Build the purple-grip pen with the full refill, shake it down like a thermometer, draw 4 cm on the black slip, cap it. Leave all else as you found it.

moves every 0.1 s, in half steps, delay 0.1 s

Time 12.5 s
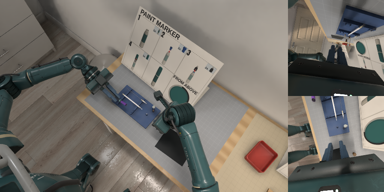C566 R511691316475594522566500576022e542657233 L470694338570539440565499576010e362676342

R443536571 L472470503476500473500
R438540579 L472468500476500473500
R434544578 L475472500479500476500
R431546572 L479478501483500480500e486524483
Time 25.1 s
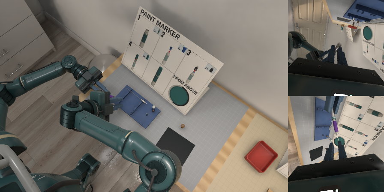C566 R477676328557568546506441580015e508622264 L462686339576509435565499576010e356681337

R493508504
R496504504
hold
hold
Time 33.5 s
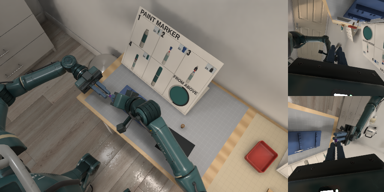C566 R471676332442564551427432503008e537659241 L462686339576509435565499576010e356681337

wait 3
R497502500496506504500
R497500500475530523500
R500500500451554541500
R500500500439566552500
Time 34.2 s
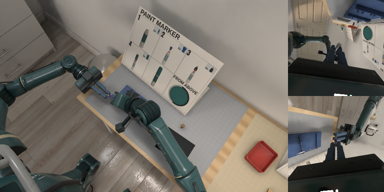C566 R470676332443564552436426521008e537658241 L462686339576509435565499576010e356681337

R499500501436570555500
R497500500436570555500
R497500500436570555500
R497500500435572557500
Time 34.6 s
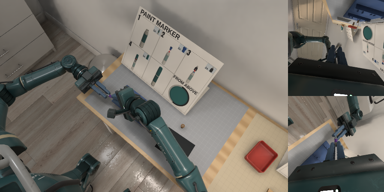C566 R470676332443565551491434574008e538657241 L462686339576509435565499576010e356681337

R499500501435572557500
R499500501436570555500e503486497
R499500501438570557500
R497500500438570557500
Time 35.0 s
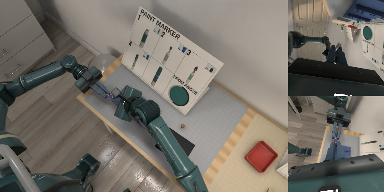C566 R470675333443565550551481584008e538654241 L462686340576509435565499576010e356681337

R497500500435572557500
R499500501436570555500
R500500500435572557500
R500500500436570555500e504480496
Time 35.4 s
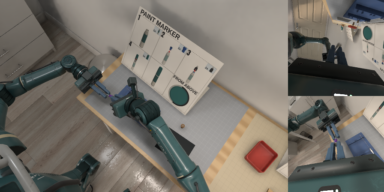C566 R470675333442565550581540542008e538652240 L462686340576509435565499576010e356681337

R500498500436570555500
R499498501436570555500
R499498501436570555500
R499500501436572555500
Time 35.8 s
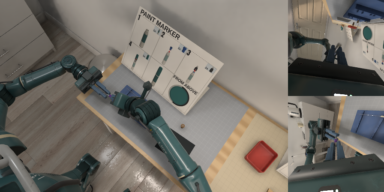C566 R470675333442565549562574476008e539648240 L462686340576509436565499576010e356681337

R500500500435572557500
R500500500436572555500
R501500501436572555500
R500500500436572555500
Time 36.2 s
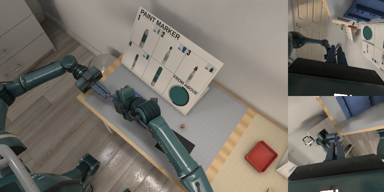C566 R470676333442564550505564423008e539643240 L462686339576509435565499576010e356681337

R500500500442566552514e499472499
R500500500463542534507
R500500500484516513500
hold
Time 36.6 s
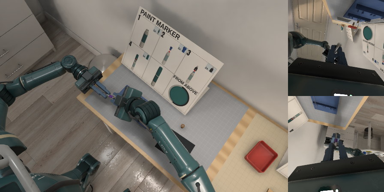C566 R471676333441563551458530414016e539640239 L462686339576509435565499576010e356681337

R500500500504496496500
R500500500525472477500
R500500500548446458500
R501500501561432448500
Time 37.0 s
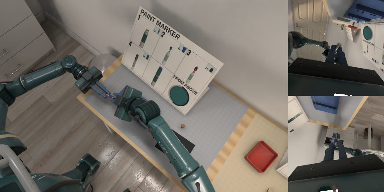C566 R471676333442564550473543414015e539642240 L462686339576509435565499576010e356681337

R500500500562430446500
R500500500562430446500
R500500500562430446500
R500500500565430446500
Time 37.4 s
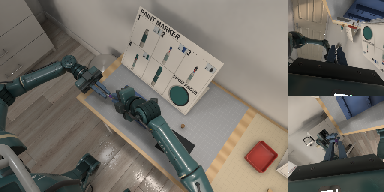C566 R470675333441564549536575445015e539647240 L462686339576509435565499576010e356681337

R500502500564432448500
R500500500562432446500
R500500500564430445500
R500500500564430445500
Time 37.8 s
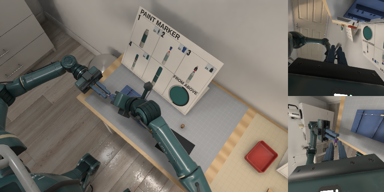C566 R470675333442565550577563507015e539651240 L462686339576509435565499576010e356681337

R501502499562430446500
R499500499562430446500
R500500500562430446500
R499500501564432448500
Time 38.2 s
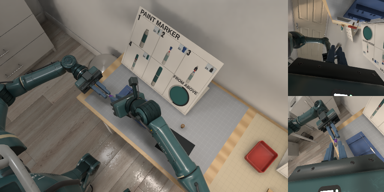C566 R470675333443565549573514566015e538654241 L462686339576509435565499576010e356681337

R500500500564432448500
R499500499564430445500
R500500500564430445500
R499500501562432446500
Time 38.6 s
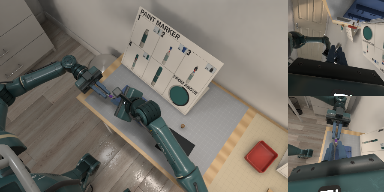C566 R470676332443565551527456586015e538657241 L462686339576509435565499576010e356681337

R500500500562432446500e499502501
R500500500564430445500
R500500500562430446500
R500500500562430446500
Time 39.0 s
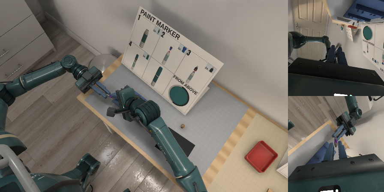C566 R470676332443564551465424555015e537658241 L462686339576509435565499576010e356681337

R500498500559436449500
R500500500538458467500
hold
R500500500501498499500
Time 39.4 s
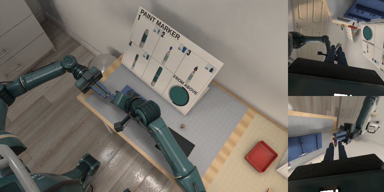C566 R470676332442564551431429510015e537660241 L462686339576509435565499576010e356681337

R500500500500500500485
hold
hold
hold
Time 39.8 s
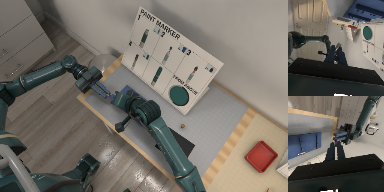C566 R470676332442564551430429510008e537660241 L462686339576509435565499576010e356681337

hold
hold
R500500500476528521500
R500500500449556542500
R500500500438568554500
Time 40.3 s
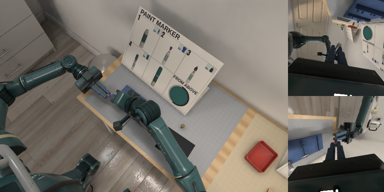C566 R470676332443564551445424535008e537659241 L462686339576509435565499576010e356681337

R500500500436570555500
R500500500438570554500
R500498500438570554500e504484499
R500498500438570554500
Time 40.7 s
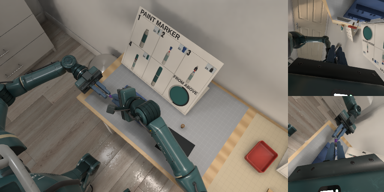C566 R470676332443565551504441580008e538657241 L462686339576509435565499576010e356681337

R500498500436570555500
R500498500439570555500
R500500500439570555500
R500500500436570555500
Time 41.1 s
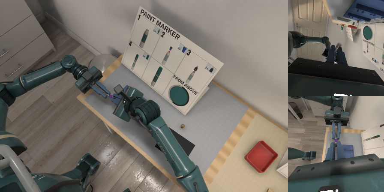C566 R469676332443565550561492579008e538655241 L462686339576509435565499576010e356682337

R500500500436570555500
R500500500436570555500
R500500500436570555500e503482497
R500500500438570554500
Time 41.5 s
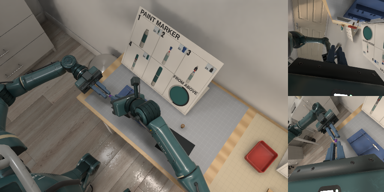C566 R470675333442565549582549531008e538652240 L462686339576509435565499576010e356681337

R500500500438570554500
R500500500436570555500
R500498500439568555500
R500498500439568555500
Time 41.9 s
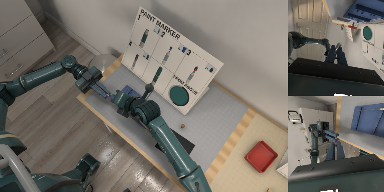C566 R470675333442564549555576465008e539648240 L462686339576509435565499576010e356681337

R500498500436570555500
R500498500438570554500
R500498500438568554500e501470496
R500500500438568554500
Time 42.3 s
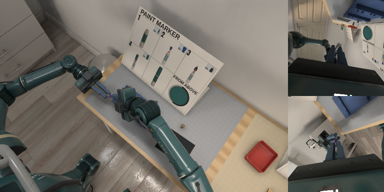C566 R470676333441564550496559420008e539644240 L462686339576509435565499576010e356681337

R500500500441566551515
R500500500462542533507
R501500499484516513500
hold
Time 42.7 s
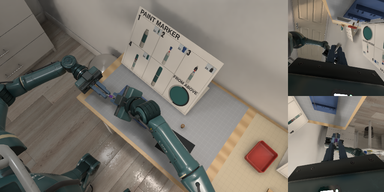C566 R471676333441564550458530414015e539640240 L462686339576509435565499576010e356681337

R500500500504496496500
R500500500527472479500
R499500501549446459500
R500500500561432448500
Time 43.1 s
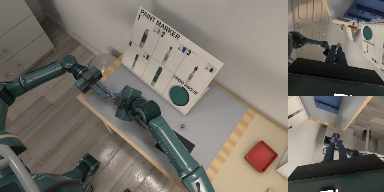C566 R471676333441563550481549415015e539642240 L462686339576509435565499576010e356681337

R500500500562432446500
R500500500564432445500
R500500500564430445500
R500500500562430446500
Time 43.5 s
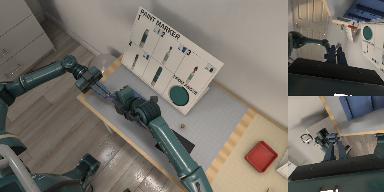C566 R470675333442564550542576451015e539647240 L462686339576509435565499576010e356681337

R500502500562430446500
R500500500562432446500
R497500500565430446500
R499500499564430445500
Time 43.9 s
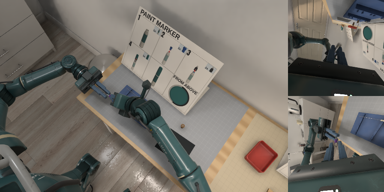C566 R470675333442565550579559516015e539651240 L462686339576509435565499576010e356681337

R500500500562430446500
R500500500562430446500
R500502500562432446500
R500500500565430446500
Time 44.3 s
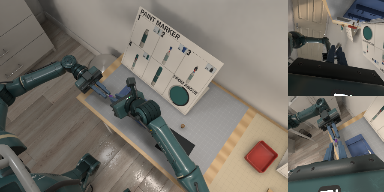C566 R469676333443565550570507571015e538655241 L462686339576509435565499576010e356681337

R501500501562430446500
R501502501562430446500
R500500500562432446500
R500500500565432446500
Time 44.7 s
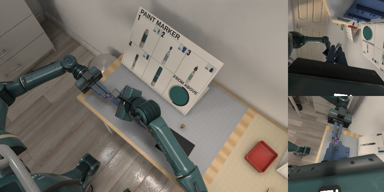C566 R470676332443565551520451585015e537657241 L462686339576509435565499576010e356681337

R500500500564430445500
R500500500562430446500
R500498500564430445500e499500501
R500500500564430445500
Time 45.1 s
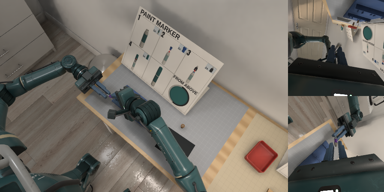C566 R470676332443564551458423549015e537659241 L462686339576509435565499576010e356681337

R500500500559436449500
R500500500537458469500
hold
R500500500503498497500
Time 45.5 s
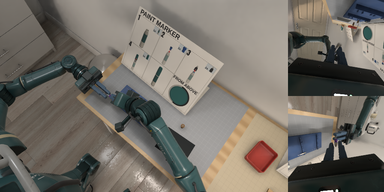C566 R470676332442563551431429510015e537660241 L462686339576509435565499576010e356681337

R500500500500500500485
R500500500500500500500
hold
hold
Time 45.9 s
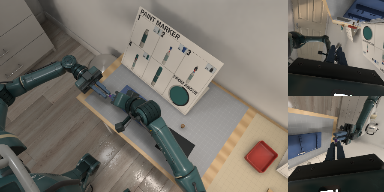C566 R470676332442564551430429510008e537660241 L462686339576509435565499576010e356681337

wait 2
R500500500473528521500
R500500500448556544500
R500500500438568554500
R500500500438570554500
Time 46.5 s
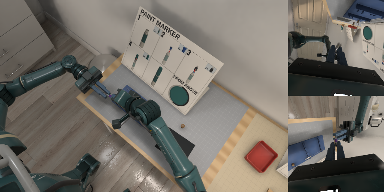C566 R470676332443564551452423543008e537659241 L462686339576509435565499576010e356681337

R500500500436570555500
R499500499436570555500
R500500500436570555500
R500498500438570554500e504484499
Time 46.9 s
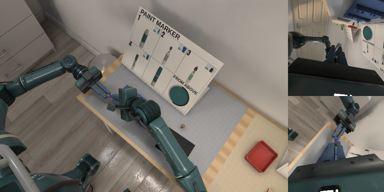C566 R470676332443565551513446583008e537657241 L462686339576509435565499576010e356681337

R500500500438570554500
R500498500438570554500
R500498500436570555500
R500500500438570554500
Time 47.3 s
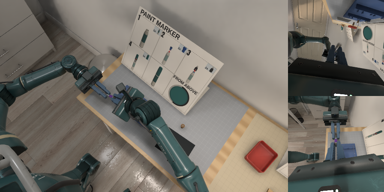C566 R470675333443565550566500575008e538654241 L462686339576509435565499576010e356682337

R500500500438568554500
R500500500438570554500
R500500500438570554500
R500500500438570554500e503480497
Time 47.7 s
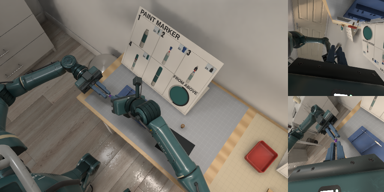C566 R470675333442565549581554523008e538652240 L462686339576509435565499576010e356682337

R500500500436570555500
R500500500436570555500
R500500500438570554500
R500500500438570554500
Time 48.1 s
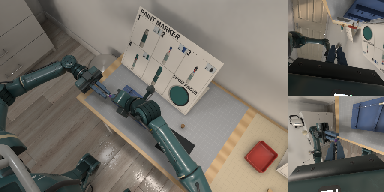C566 R470675333441564549548577458008e539648240 L462686340576509435565499576010e356681337

R500500500436570555500
R499500501436570555500
R499502501436570555500e497472503
R499502501441564551500
